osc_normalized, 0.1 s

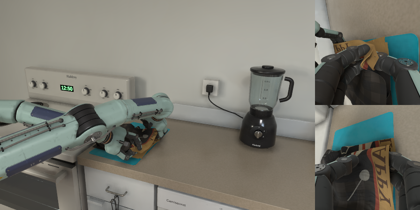R 909 -411 55, 60 40 -69, -2 -86 -51, 35, tips 0 -29 177, 15 27 178, -15 28 178. L 732 -409 38, 76 -28 -59, -59 7 -80, 0, tips 0 10 176, 15 -4 177, -15 -6 178. Camera -139 -862 569, 88 35 -32, 38 -93 1

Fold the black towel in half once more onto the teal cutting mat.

[-0.010, -0.043, 0.006, 0.000, 0.000, 0.000, 0.54, 0.000, 0.000, 0.000, 0.000, 0.000, 0.000, 0.000, 0.000, 0.000, 0.000, 0.000, 0.000, 0.000, 0.000, 0.000, 1.00, 0.000, 0.000, 0.000, 0.000, 0.000, 0.000, 0.000, 0.000, 0.000]
